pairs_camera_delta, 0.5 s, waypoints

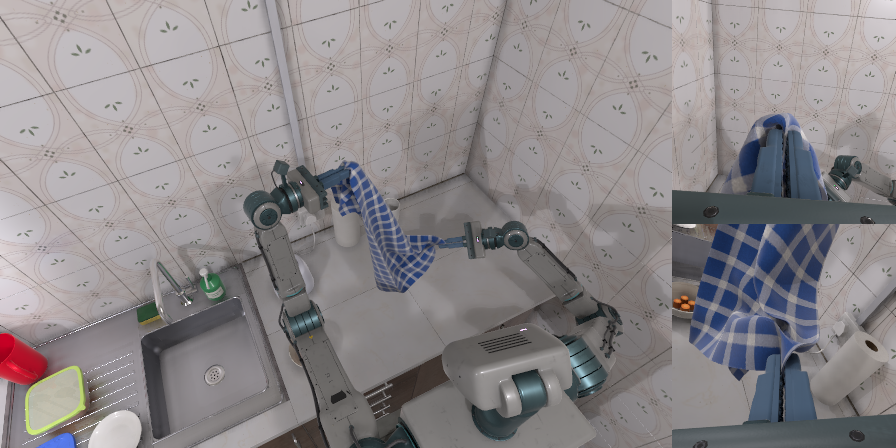R 335 64 1223, -91 14 39, -9 -98 15, 2. L 16 -121 917, 85 -43 30, 52 64 -57, 3. Camera 2236, -8 -63 -77

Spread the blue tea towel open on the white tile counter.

R: position x=+17 y=-74 z=-21 rotation rx=+16.3 ry=+9.7 rz=+0.3 grip=-2 | L: position x=-37 y=+27 z=+32 rotation rx=-2.1 ry=-10.1 rz=-10.9 grip=-3
